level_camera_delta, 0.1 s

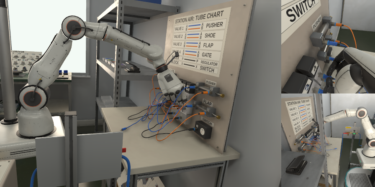R 246 278 1034, 44 80 41, 30 30 -91, 0, tips 21 55 153, 26 80 157, 9 64 89, -14 61 80, -31 59 72. Base. Camera 1311, 2 24 97, 100 -8 0

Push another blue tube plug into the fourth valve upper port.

R499500501500499500500t506516492i503482489m500500500r500500499l501500500 B500500500
